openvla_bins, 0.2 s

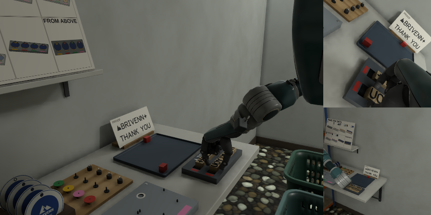R 154 162 755, 1 95 32, -83 -17 52, 14, tips 16 26 124, 15 67 125, 6 43 70, -10 42 60, -22 40 55. Base. Camera 412, -3 -96 -29

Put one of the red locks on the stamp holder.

128 126 128 128 128 128 39 128 128 128 128 128 128 128 128 129 128 128 128 128 128 128 128 128 128
